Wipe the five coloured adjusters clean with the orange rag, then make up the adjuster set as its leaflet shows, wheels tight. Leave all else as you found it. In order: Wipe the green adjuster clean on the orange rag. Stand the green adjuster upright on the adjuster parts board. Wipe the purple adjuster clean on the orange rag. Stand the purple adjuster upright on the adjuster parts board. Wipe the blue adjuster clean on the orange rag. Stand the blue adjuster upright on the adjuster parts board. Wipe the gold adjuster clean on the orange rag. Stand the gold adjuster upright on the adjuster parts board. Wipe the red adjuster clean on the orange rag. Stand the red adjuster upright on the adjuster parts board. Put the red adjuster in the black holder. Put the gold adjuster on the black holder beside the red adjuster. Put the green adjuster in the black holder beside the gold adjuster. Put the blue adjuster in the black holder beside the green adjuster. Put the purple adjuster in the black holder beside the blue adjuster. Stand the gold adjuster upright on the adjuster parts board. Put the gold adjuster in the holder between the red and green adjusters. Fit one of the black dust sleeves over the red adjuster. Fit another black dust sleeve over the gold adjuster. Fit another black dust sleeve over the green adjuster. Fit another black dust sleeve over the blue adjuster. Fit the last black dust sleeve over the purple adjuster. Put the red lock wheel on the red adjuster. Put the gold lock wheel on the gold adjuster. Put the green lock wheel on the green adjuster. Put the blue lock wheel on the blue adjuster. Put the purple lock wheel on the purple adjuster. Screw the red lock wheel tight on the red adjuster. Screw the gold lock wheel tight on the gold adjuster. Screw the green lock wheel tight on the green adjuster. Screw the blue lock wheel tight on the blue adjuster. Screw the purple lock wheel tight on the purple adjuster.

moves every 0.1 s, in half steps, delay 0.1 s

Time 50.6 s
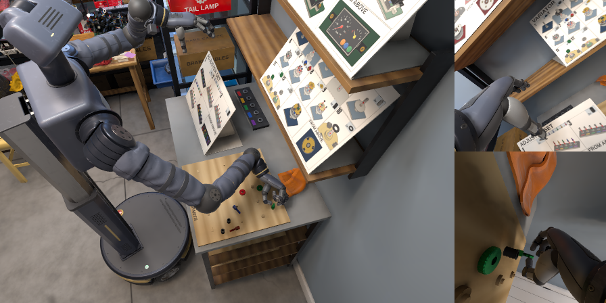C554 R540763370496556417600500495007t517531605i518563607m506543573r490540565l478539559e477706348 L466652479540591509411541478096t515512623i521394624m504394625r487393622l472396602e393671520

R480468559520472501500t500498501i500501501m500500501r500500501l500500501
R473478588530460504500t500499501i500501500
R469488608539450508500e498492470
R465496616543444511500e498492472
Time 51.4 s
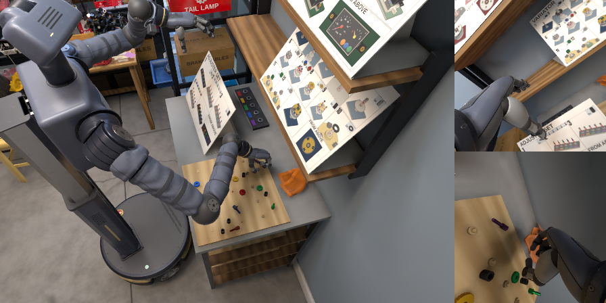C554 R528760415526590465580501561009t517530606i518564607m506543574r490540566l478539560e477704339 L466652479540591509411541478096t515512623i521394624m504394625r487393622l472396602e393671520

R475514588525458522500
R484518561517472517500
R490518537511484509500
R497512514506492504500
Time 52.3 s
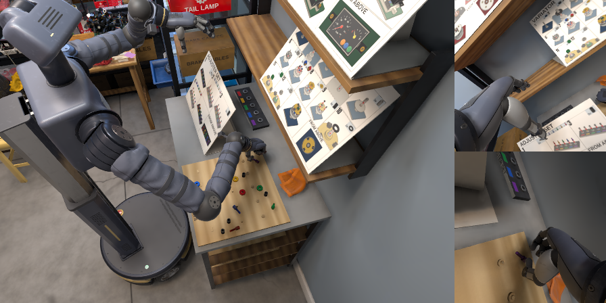C554 R524764430521597484563500578009t517530606i518564607m506543574r490540566l478539560e477705342 L466652479540591509411541478096t515512623i521394624m504394625r487393622l472396602e393671520

R500504500
R500510498
R500518498500502502500
R502528498
R502532498500502500500
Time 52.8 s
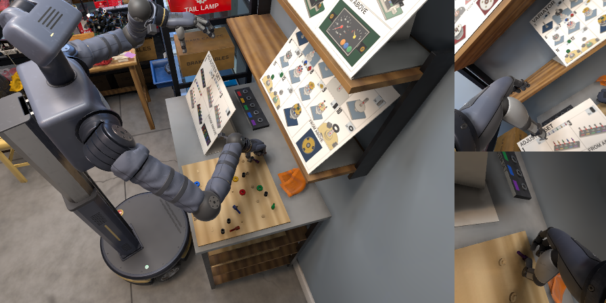C554 R524767429520597484563500577009t517530606i518564607m506543574r490540566l478539560e476706343 L466652479540591509411541478096t515512623i521394624m504394625r487393622l472396602e393671520

R500528500
R500520500
R500512500
R500506500
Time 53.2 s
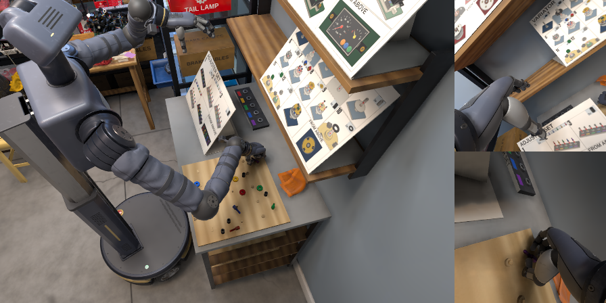C554 R525772429520597483564500577009t517530606i518564607m506543574r490540566l478539560e475708344 L466652479540591509411541478096t515512623i521394624m504394625r487393622l472396602e393671520

hold
hold
R498500500
hold
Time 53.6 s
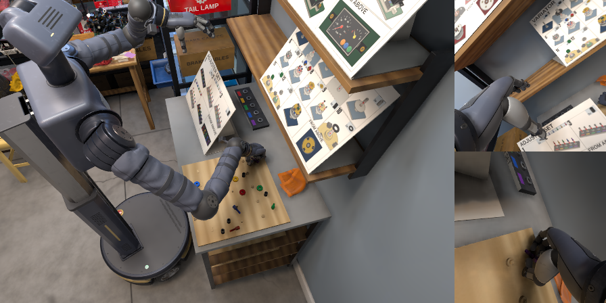C554 R525773429520597483564500577009t517530606i518564607m506543574r490540566l478539560e475708344 L466652479540591509411541478096t515512623i521394624m504394625r487393622l472396602e393671520

R500500500
Rt500504500i500496500
Rt500505500
Ri500495500
Ri500495500
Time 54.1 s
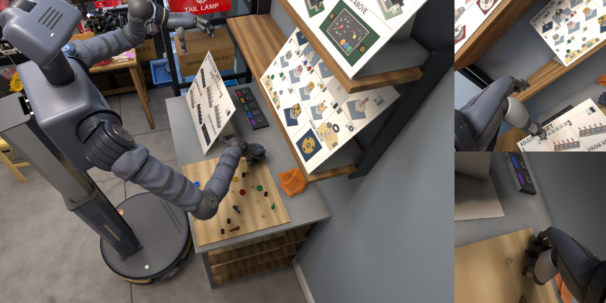C554 R525773429520597483564500577003t517534606i518561608m506543574r490540566l478539560e475708344 L466652479540591509411541478096t515512623i521394624m504394625r487393622l472396602e393671520

Rt500501500
Rt500501500i501495500
Rt500502500i500495500
Rt500503500
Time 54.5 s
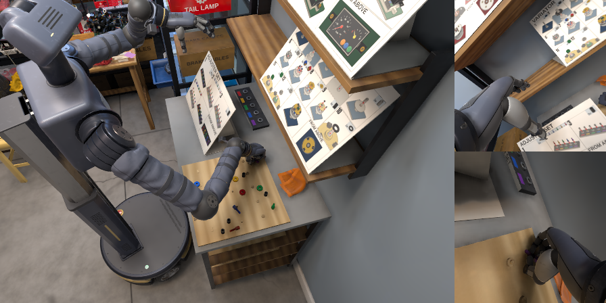C554 R525773429520597484564500577000t517535607i519556608m506543574r490540566l478539560e475708344 L466652479540591509411541478096t515512623i521394624m504394625r487393622l472396602e393671520

Rt500500499i500499499
Rt501503497i501498498m500500498r500501498l501500498
Rm500500497r500500497
Rt501504498i501496498m500500497l501501497
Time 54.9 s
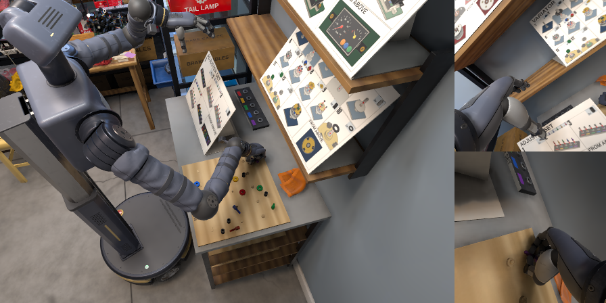C554 R525773429520597483564500577000t518536606i519555607m507543573r490540565l479539559e475708344 L466652479540591509411541478096t515512623i521394624m504394625r487393622l472396602e393671520

Rt500503499m500500497r500500497
Rm500500497r500500497l500500498
Ri500497499m500500497r500500497l500500498
Rm500500497r500500497l500500498
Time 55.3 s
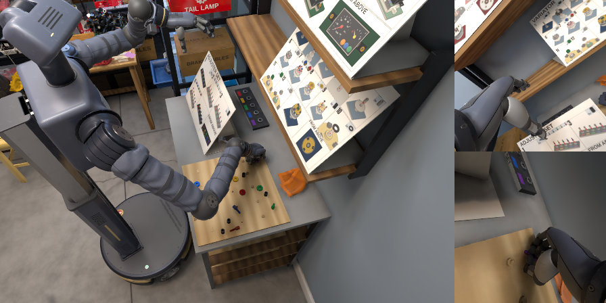C554 R525773429520597483564500577000t518536606i519554607m507544569r490540561l479540556e475708344 L466652479540591509411541478096t515512623i521394624m504394625r487393622l472396602e393671520

R500496500
R500490498m500500497r500501498l500501498
R506476496
R511462491
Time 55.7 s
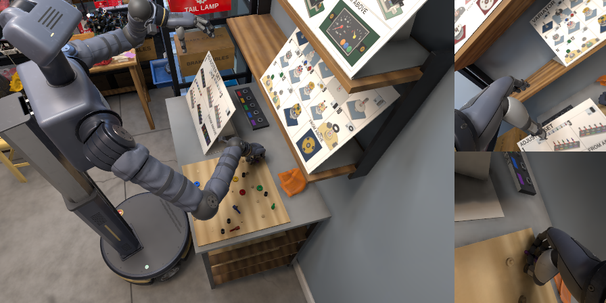C554 R525772429520597484564500577000t518536606i519554608m507544566r490541559l478540553e476707343 L466652479540591509411541478096t515512623i521394624m504394625r487393622l472396602e393671520

R525450480500502502500i501496498m500501499r500501499
R540448469502504502500
R561458452502506504500e522460469
R576472437502506504500
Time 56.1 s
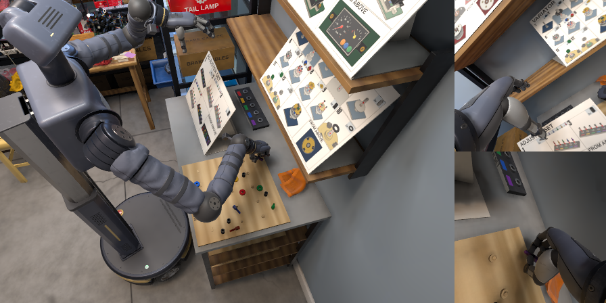C554 R531762424519597484565500576000t518536606i519554608m507544564r490542558l478541553e479701338 L466652479540591509411541478096t515512623i521394624m504394625r487393622l472396602e393671520

R586488431504506504500
R586504431504506504500
R578518439504506504500
R567528448
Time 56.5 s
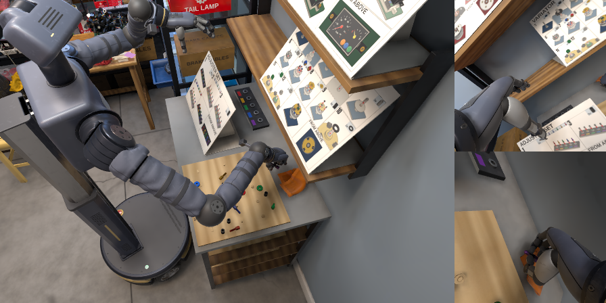C554 R549760410515598485569500573000t518536606i519554608m507545564r490542558l478541553e482695334 L466652479540591509411541478096t515512623i521394624m504394625r487393622l472396602e393671520

R546534465502502502500
R529532478
R513522489500502500500
R506512496
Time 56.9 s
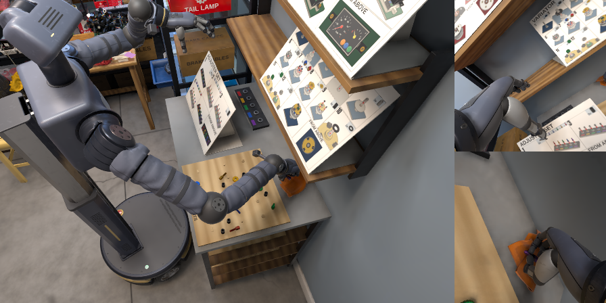C554 R558767403513598487570501572000t518536606i519554608m507545564r490542558l478541553e482696337 L467652479540591509411541478096t515512623i521394624m504394625r487393622l472396602e393671520

hold
hold
hold
R500512500
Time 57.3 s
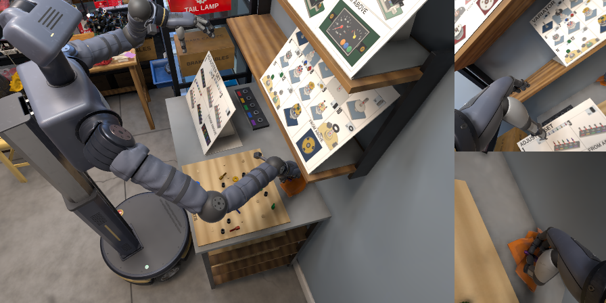C554 R558768403513598486570500571000t518536606i519554608m507545564r490542558l478541553e482696338 L466652479540591509411541478096t515512623i521394624m504394625r487393622l472396602e393671520

R500522500
R498524500
R498520500
R500518500
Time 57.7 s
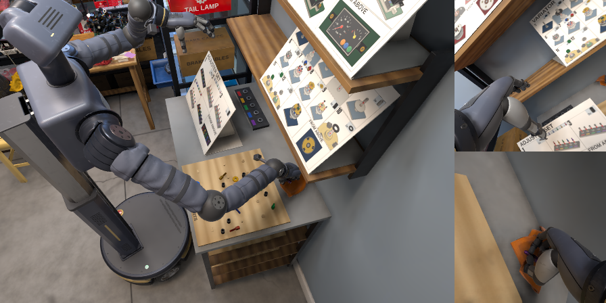C554 R558773403513598486570501571000t518536606i519554608m507545564r490542558l478541553e482698339 L466652479540591509411541478096t515512623i521394624m504394625r487393622l472396602e393671520

R502512504
R513508513
R519504521i500497499r499501500
R504502506t500502499i500498499m500500501r499500501
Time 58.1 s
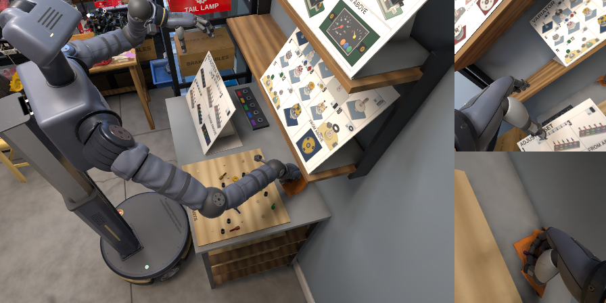C554 R560774405513598487570500571000t517536606i519554607m507545564r490542558l478541553e482699344 L466652479540591509411541478096t515512623i521394624m504394625r487393622l472396602e393671520

R483502483m500500502l500500501
R470502466m500499503r500500502
R472502468r500500502l501499502
R494502492t501503499
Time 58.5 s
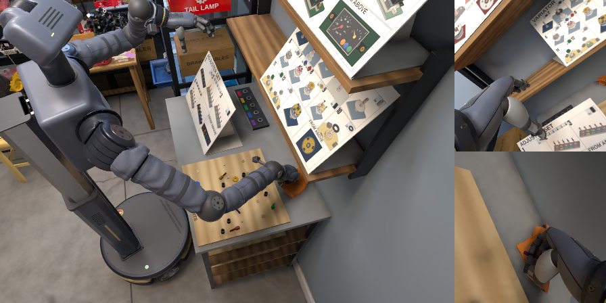C554 R556774400513598486570500571000t517536606i519554608m507544567r490542560l478541554e480699337 L466652479540591509411541478096t515512623i521394624m504394625r487393622l472396602e393671520

R517502519i501497499l501500500
R530500534r500500499
R528500530i500498499
R506500506r501500500e506494508
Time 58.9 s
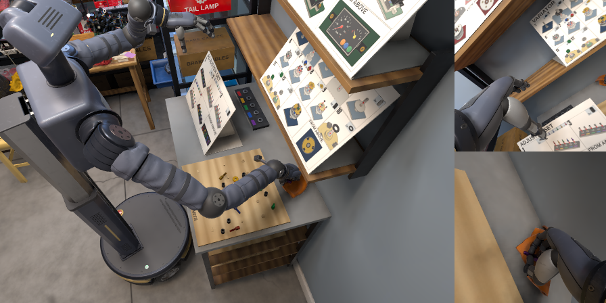C554 R560774405513598486570501571000t518536606i519554608m507543567r490542560l479541554e482699344 L466652479540591509411541478096t515512623i521394624m504394625r487393622l472396602e393671520

R483500481r500500501l500500501
R470500466m500500501
R472500470
R494500492
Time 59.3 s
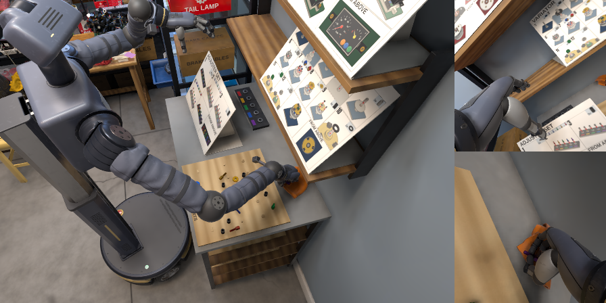C554 R556774400513598486570500571000t518536606i519554608m507543568r490542561l478540555e481698337 L466652478540591509411541478096t515512623i521394624m504394625r487393622l472396602e393671520

R519500519
R530500534
R528500530
R504500506
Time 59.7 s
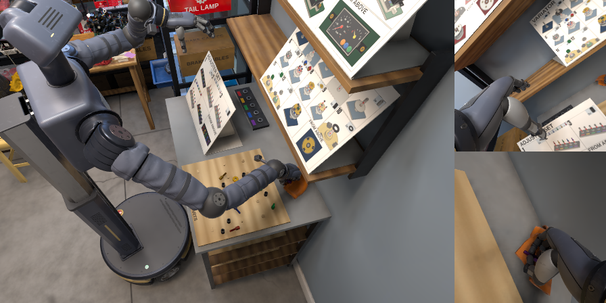C554 R561774405513598486570501571000t518536606i519554608m507543568r490542561l478541555e483699344 L466652479540591509411541478096t515512623i521394624m504394625r487393622l472396602e393671520

R483500481
R470500466
R472500470
R494502492
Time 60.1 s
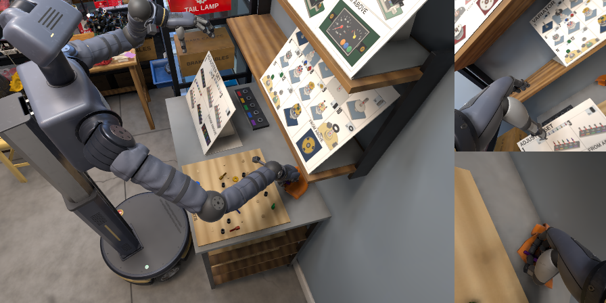C554 R556774400513598486570500571000t518536606i519554608m507543568r490542561l478541555e481698336 L466652478540591509411541478096t515512623i521394624m504394625r487393622l472396602e393671520

R515502517
R517500521
hold
hold
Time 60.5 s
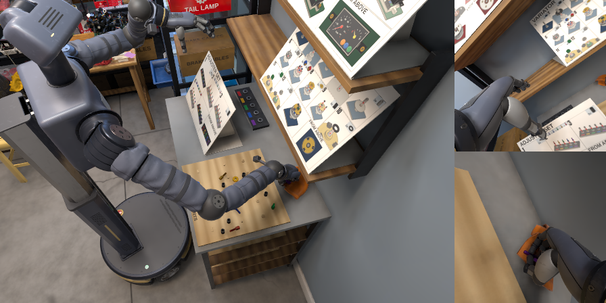C554 R558774403513598486570501571000t518536606i519554608m507543568r490542561l478541555e482699340 L467652479540591509411541478096t515512623i521394624m504394625r487393622l472396602e393671520

hold
hold
R500502500
R502504500
